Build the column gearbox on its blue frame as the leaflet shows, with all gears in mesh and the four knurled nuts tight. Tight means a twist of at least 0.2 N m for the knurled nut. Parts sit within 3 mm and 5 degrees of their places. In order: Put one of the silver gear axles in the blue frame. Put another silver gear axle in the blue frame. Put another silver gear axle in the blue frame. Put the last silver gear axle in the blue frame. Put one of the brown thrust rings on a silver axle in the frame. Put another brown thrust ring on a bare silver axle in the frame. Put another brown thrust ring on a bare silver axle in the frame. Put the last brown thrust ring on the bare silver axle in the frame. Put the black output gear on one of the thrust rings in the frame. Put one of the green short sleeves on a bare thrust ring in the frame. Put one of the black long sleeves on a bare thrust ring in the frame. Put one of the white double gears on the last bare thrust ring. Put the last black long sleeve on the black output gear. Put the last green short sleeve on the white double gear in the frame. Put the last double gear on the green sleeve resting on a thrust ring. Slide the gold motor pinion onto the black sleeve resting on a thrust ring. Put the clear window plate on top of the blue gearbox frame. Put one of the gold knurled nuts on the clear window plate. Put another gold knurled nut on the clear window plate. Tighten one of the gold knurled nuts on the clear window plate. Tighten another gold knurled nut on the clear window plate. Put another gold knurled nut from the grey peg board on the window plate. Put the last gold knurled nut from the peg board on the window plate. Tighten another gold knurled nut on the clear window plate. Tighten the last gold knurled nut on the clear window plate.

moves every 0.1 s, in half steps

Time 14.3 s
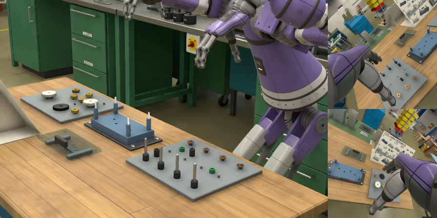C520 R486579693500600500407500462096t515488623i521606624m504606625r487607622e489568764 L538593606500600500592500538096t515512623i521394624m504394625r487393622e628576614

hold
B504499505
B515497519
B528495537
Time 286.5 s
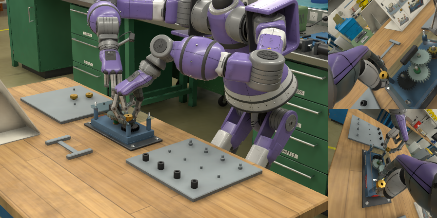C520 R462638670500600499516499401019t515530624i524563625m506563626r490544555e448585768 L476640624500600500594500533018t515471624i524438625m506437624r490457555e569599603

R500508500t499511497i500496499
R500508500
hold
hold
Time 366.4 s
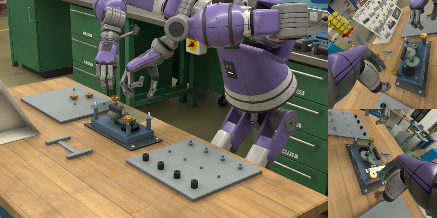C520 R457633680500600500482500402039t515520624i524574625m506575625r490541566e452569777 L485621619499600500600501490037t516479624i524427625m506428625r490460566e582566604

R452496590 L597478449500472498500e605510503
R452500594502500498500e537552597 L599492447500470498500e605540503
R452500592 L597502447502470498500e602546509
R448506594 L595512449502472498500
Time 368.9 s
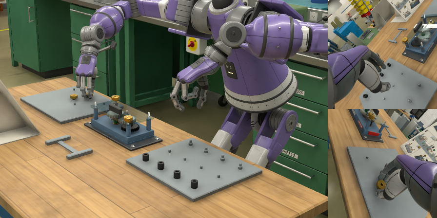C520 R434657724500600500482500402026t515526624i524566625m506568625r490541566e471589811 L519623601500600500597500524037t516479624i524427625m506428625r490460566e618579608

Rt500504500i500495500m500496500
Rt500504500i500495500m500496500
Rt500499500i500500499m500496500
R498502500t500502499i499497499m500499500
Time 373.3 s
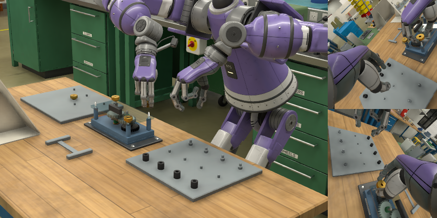C520 R490633636500600499490499401019t515529624i524562626m506564625r490543556e455567724 L519623601500600500597500524037t516479624i524427625m506428625r490460566e618579608

R500510502
R502510502
R502510500
R500508500
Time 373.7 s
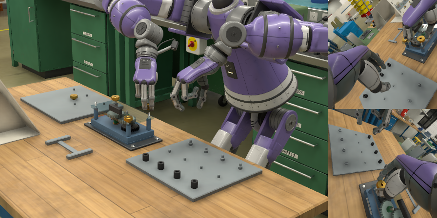C520 R490636636500600499490499401019t515529624i524562626m506564625r490543556e455568724 L519623601500600500597500524037t516479624i524427625m506428625r490460566e618579608

R500508500
R500510500
R500510500
R500508500
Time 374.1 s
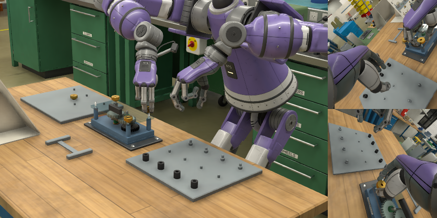C520 R490637636500600499490499401019t515529624i524562626m506564625r490543556e455569723 L519623601500600500597500524037t516479624i524427625m506428625r490460566e618579608

R500508500
R500508500
R500508500
R500508500
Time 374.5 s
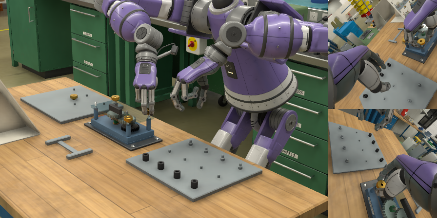C520 R490639636500600499490499401019t515529624i524562626m506564625r490543556e455571723 L519623601500600500597500524037t516479624i524427625m506428625r490460566e618579608

R500506500
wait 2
Rt501505499i499497499m500498499
R500498502t500499500i500499500m500499500
Ri500501500m500501500
R500498500t500498500i500501500m500502500
Rt500498500i500502500m500502500
Rt500497500i500503500m500503500
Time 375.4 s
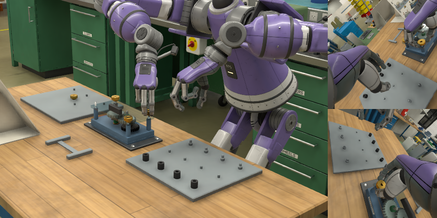C520 R490639636500600499490499401024t515527624i524564626m506566625r490543556e455571723 L519623601500600500597500524037t516479624i524427625m506428625r490460566e618579608

Rt500492500i500510500m500508500r500498504
Rr500497506
Rm501505500r500497507
Ri499502500r500499505
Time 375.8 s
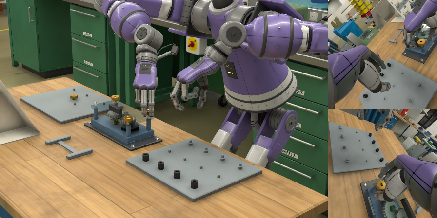C520 R490639636500600499490499401039t515520624i524573626m506573625r490540561e455571723 L519623601500600500597500524037t516479624i524427625m506428625r490460566e618579608

R500492500r500500504
R500480500
R496472504m500501500r500500502
R491472511
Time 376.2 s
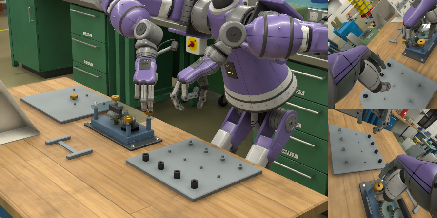C520 R490635637500600499490499401040t515519624i523574626m506574625r490540566e455569724 L519623601500600500597500524037t516479624i524427625m506428625r490460566e618579608

R475476529e490484537
R455482551e481484566
R441488571e476490591
R432492580500498500500e477500603
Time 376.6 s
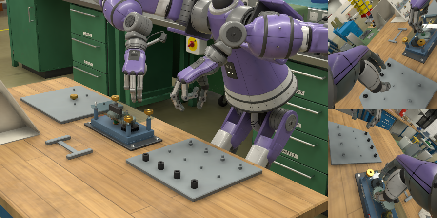C520 R480632649500600499490499401040t515519624i523574626m506574625r490540566e451566737 L519623601500600500597500524037t516479624i524427625m506428625r490460566e618579608

R431498582e483506604
R431500582
R431500584
R429500584
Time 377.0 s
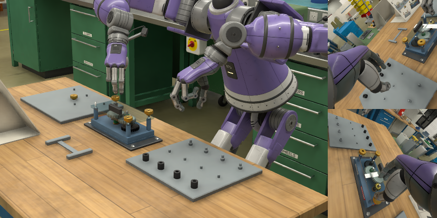C520 R465631666500600498491498400040t515519624i523574626m506574625r490540566e449569760 L519623601500600500597500524037t516479624i524427625m506428625r490460566e618579608

R429500582e512516595
R429500582e518516593
R429498582
R429500584
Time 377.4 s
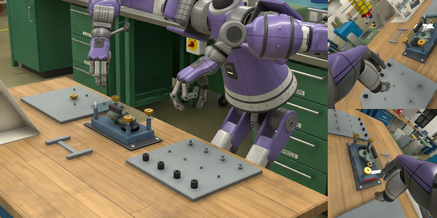C520 R451631682500600498490498400040t515519624i523574626m506574625r490540566e452574781 L519623601499600500597500524037t516479624i524427625m506428625r490460566e618579608

R431502584
R429500584
R429504582
R430510580
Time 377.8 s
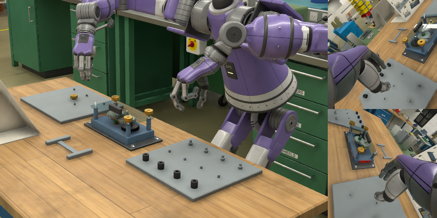C520 R435632702500600499490499400040t515519624i523574626m506574625r490540566e459580795 L519623601500600500597500524037t516479624i524427625m506428625r490460566e618579608

R432522580e526518537
R434538576e519516530
R448556560e512514517
R464570542e505514508
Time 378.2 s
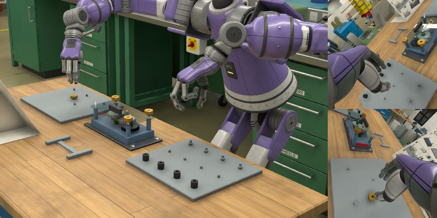C520 R422641717500600499491499400040t515519624i523574626m506574625r490540566e463584802 L519623601500600500597500524037t516479624i524427625m506428625r490460566e618579608

R480562522500500502500e500510500
R491548511
R498524502
R500510500
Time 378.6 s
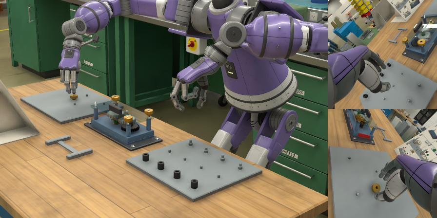C520 R420650719500600499491499400040t515519624i523574626m506574625r490540566e463586802 L519623601500600500597500524037t516479624i524427625m506428625r490460566e618579608

hold
hold
R500502500 L498500500
R502506500 L493502509500496500500
R502512502 L484504520500492500500
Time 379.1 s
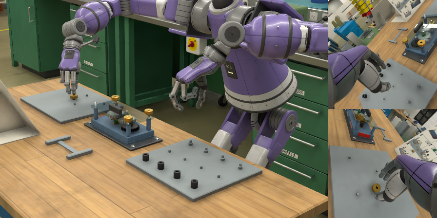C520 R420651719499600499491499400040t515519624i523574626m506574625r490540566e463586802 L518623602500600500596500526037t516479624i524427625m506428625r490460566e617579608

R500522502 L466506540500484500500
R500530502t500503500i500496500m500497500 L450508560500478500500
R500526500t500505500i500493500m500495500 L439512571500472500500
R500520500m500495500 L434514580500466500500e392450484
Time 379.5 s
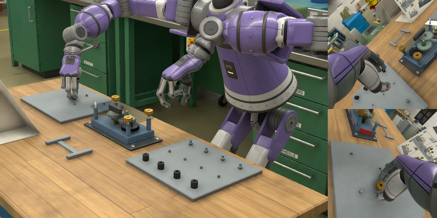C520 R421656719500600499491499400033t515522624i523569626m506571625r490540566e462587801 L507626615500600500590500543037t516479624i524427625m506428625r490460566e605574605

R498510500t500504500i500493499m500495500 L433514582500462500500
Rt500504500i500493499m500495500 L433516582500462500500
Rt500504500i500494500m500495500 L438522575500466500500
Rt500504500i500496500m500495500 L447526564500472500500
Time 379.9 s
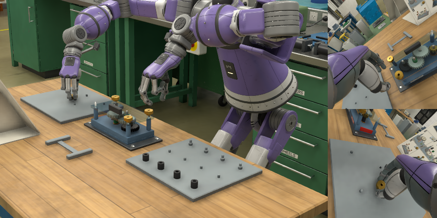C520 R420657719499600499491499400023t515526624i524562625m506566625r490540566e462587801 L495629630501600500578500563037t516479624i524427625m506428625r490460566e577565604

Rt500504500i500501500m500495500 L466524542500482502500
Rt500499500i500501500m500495500 L482522522500488502500e453500511
Rt500501500i500499500m500499500 L495512507
Rt501507498i500495499m500498498r500500499
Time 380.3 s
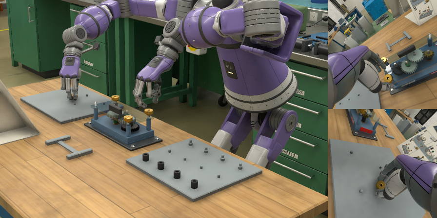C520 R420657719499600499491499400022t515525625i524563626m506562626r490540566e462587801 L490633636500600500571500570037t516479624i524427625m506428625r490460566e565565607

Rt501513497i499493498m500497498r500500497
Rt501509498i499496499m500498499 L500500500
Rt501509498i499495499m500496499r500500497
R500500500502502498500t501510497r500500497
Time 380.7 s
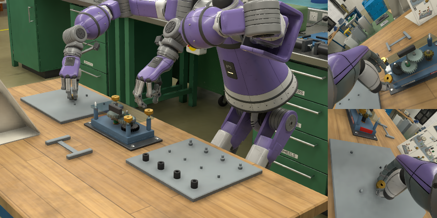C520 R420657719500600499490499400019t515528624i524561626m507563625r490540563e462587801 L490633636500600500571500570037t516479624i524427625m506428625r490460566e565565607

Rt501510498i499494498m499495498
Rr500500497
Rt501510498r500500497
Rt501511497
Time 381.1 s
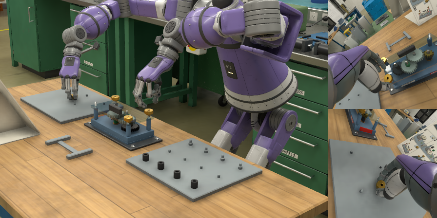C520 R420657719500600500490500401019t515528624i524561625m506562625r490540559e462587801 L490633636500600500571500570037t516479624i524427625m506428625r490460566e565565607

Rr500501497
Rt501512497i499494498
hold
R500498500m500495498r500501499 L500502500
R500490500i499493498r500502499 L500506500
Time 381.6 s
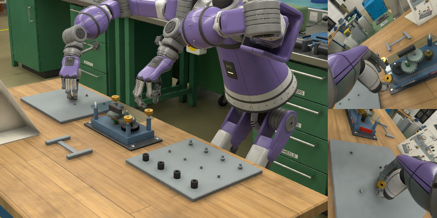C520 R421657719500600500490500401018t515528624i524561625m506562625r490542556e462587801 L490633636500600500571500570037t516479624i524427625m506428625r490460566e565565607

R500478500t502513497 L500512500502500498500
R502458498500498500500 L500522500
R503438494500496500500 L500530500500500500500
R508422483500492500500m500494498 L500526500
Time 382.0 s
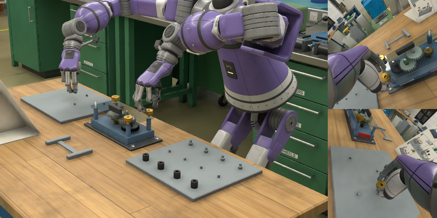C520 R421648719500600500491500400018t515529624i524561625m506562625r490543556e463586802 L490638636501600500571499570037t516479624i524427625m506428625r490460566e564567606

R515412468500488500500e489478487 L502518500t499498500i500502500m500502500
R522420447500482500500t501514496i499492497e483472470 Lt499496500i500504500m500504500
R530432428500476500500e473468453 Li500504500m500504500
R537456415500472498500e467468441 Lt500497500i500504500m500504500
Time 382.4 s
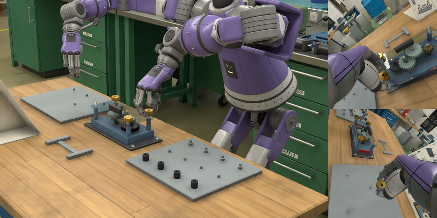C520 R425632708500600499504499400018t514529624i524561625m506562625r490543556e459580796 L490640636500600500571500570031t515476624i524431625m506431625r490460566e563569606

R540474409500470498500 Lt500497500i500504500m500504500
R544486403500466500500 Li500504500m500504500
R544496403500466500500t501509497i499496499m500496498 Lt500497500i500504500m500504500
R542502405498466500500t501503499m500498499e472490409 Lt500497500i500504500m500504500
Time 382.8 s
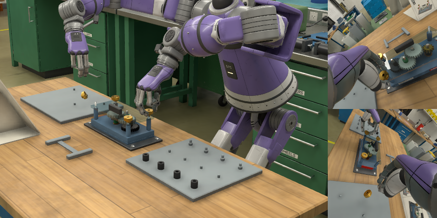C520 R433628691500600500525500403000t516541621i523554623m506557623r490543556e451576779 L490640636500600500571500570025t515474624i524435625m506435625r490460566e563569606

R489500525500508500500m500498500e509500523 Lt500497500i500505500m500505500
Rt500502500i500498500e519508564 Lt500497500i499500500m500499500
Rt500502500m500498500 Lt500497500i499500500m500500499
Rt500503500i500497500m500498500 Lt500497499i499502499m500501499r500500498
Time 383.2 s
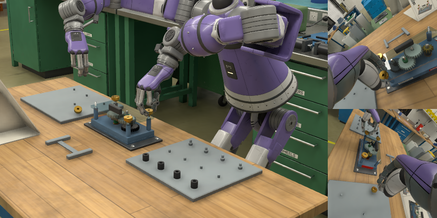C520 R433628692501600500525499403000t516543621i523553623m506554623r490543556e452576782 L490639636500600500571500570022t515471624i524435626m506434626r490460566e563569606

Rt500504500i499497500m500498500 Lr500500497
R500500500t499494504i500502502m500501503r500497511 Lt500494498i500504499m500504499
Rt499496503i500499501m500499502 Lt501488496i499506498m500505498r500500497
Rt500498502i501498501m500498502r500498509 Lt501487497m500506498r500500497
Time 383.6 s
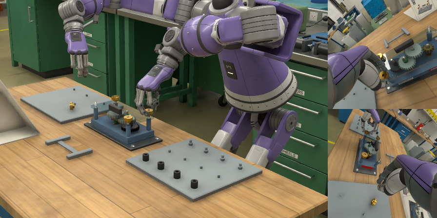C520 R433628691501600500524500403000t515539624i523554625m506554625r490540564e452576782 L490640636500600500571500570019t515471623i524436625m506436625r490460563e563569606

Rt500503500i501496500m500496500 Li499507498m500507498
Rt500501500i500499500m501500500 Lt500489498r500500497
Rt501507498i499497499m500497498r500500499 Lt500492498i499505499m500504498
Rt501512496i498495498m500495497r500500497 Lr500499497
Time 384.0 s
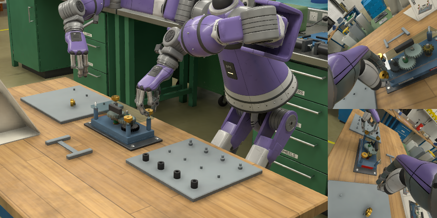C520 R433628691501600500524500403000t515541624i524551625m506552625r490540566e452576782 L490640636500600500571500570019t515470624i524437625m507437625r490460559e563569606

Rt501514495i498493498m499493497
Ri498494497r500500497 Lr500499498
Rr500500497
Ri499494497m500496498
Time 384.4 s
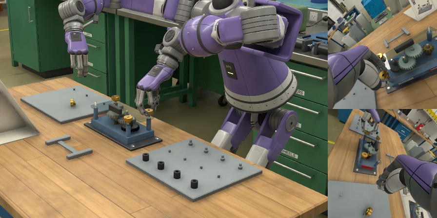C520 R433628691501600500524500403000t515543623i523550625m506550625r490540563e452576782 L490640636500600500571500570019t515470624i524437625m507437625r490459557e563569606

Rt502509496i500498499r500500498 Lr500499499
Rt500495502i501513504m499490489
Rt500476504i498534504m498486472r500500502
Rt497454502i496545501m499490458r500500504
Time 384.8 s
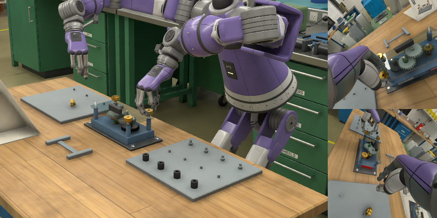C520 R433628691501600500524500403009t516531626i524572629m504538606r490540562e452576782 L490640636500600500571500570019t515470624i524437625m507437625r490458556e563569606

Rt497454498i494540496m500500462r500500505
Rt501467496i494524495
Rt502483496i495512496m501503493r500500502
Rm501502497
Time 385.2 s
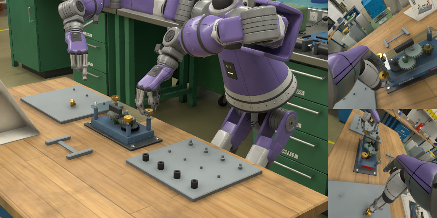C520 R433628691501600500524500403067t515490624i516603625m505542577r490540566e452576782 L490640636500600500571500570019t515470624i524437625m507437625r490458556e563569606

Rt500496499
R498500500t500508501i499495501
R494502503502502496500t499515501i499489501m500501499
R487508507503502488500t500516501i500488501
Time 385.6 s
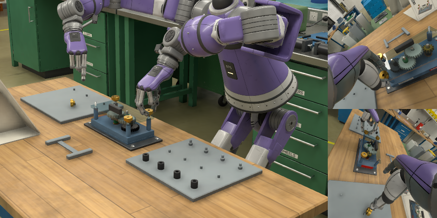C520 R432628692503600501523500403055t515499624i515595627m506543575r490540566e452576781 L490640636500600500571500570019t515470624i524437625m507437625r490458556e563569606

R475514515504502479500t500512500
R466520520505504475500t500512500i500492499
R464526522505506471500t500514500i500490499
R464532522507506469500t500512500i500490500
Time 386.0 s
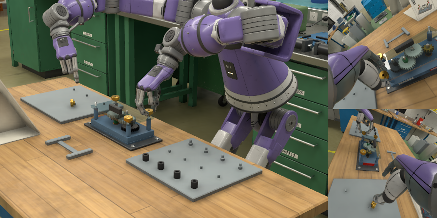C520 R426633696523597504520499402034t515514624i515583625m506544574r490540566e450580777 L490640636500600500571500570019t515470624i524437625m507436625r490458556e563569606

R466536520506506467500t500504500i500489500
R471540515506506467500t500502500i500495500
R477546513506506467500t500501500i500495500
R485548508507504469500t500502500
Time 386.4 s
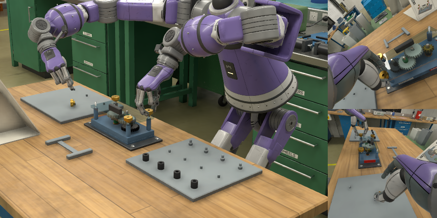C520 R421642700547588506516499401027t515518624i515576625m506544574r490540566e447586767 L490640636500600500571500570019t515470624i524437625m507437625r490458556e563569606

R490546503507504471500i500495500
R496540498506504477500t500501500i500499500
R498528500504504483500t500503500i500496500e500538462
R500516500503502490500t500501500i500501500
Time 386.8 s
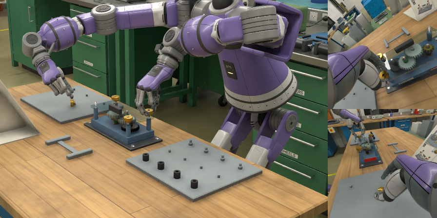C520 R421648700560579508513500401023t515520624i516573626m506544574r490540566e447595756 L490640636500600500571500570019t515470624i524437625m507437625r490458556e563569606

R500508502
hold
R500500500
hold
R500502500
R498506500
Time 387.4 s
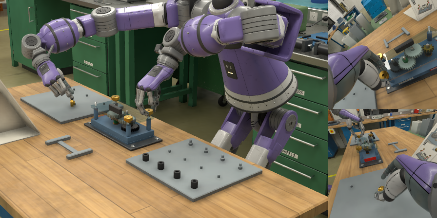C520 R421649700561579508513500401024t515520624i516574626m506544574r490540566e447597755 L490640636500600500571500570019t515470624i524437625m507437625r490458556e563569606

R498512500
R498518500
R500522500e503522492
R500524500e503524492
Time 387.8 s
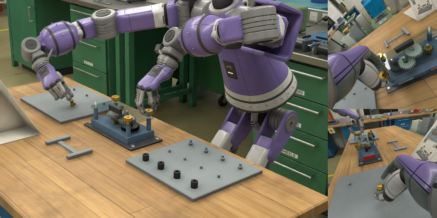C520 R420653700561579508513500401024t515520624i516574626m506544574r490540566e447600753 L490640636500600500571500570019t515470624i524437625m507437625r490458556e563569606

R500522500e503518492
R500516500e503512494
R500508500e502508496
Re500504498 Lm499504500r500499500
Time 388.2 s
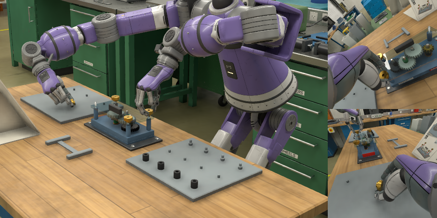C520 R420656700561579508513500401024t515520624i516574626m506544574r490540566e448603752 L490640636500600500571500570019t515470624i524437625m507437625r490458556e563569606

R500502500
hold
Rt500504500i500495500
Rt500505500
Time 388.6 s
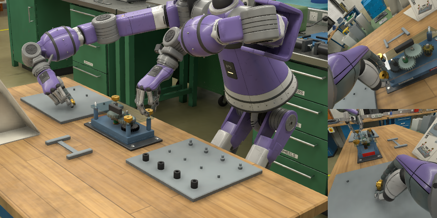C520 R420656700561579508513500401022t515521624i516572626m506544574r490540566e448603751 L490640636500600500571500570019t515470624i524437625m506437626r490457556e563569606

Ri500495500
Rt500504500i499495500
Rt500504500i499495500
Rt500504500i500495500
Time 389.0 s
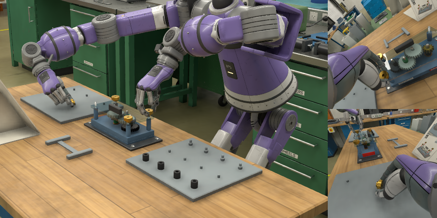C520 R420656700561579508513500401014t515527624i515567626m506544574r490540566e448603751 L490640636500600500571500570019t515470624i524437625m506437626r490457556e563569606

Rt500505500i501494500
Rt500505500
Rt500503499i500496499
Rt500507498i500492497m500500498r500500498
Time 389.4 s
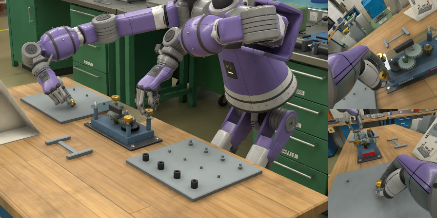C520 R420656700561579508513500401011t515528625i515565626m506544574r490540566e448603751 L490640636500600500571500570019t515470624i524437625m506437626r490457556e563569606

Rt501511497i501488496m500500497r500500497
Rt501512497m500500497
Rt501513497i502489497m500500497r500500497
Rm500500497r500500497
Rm500500497
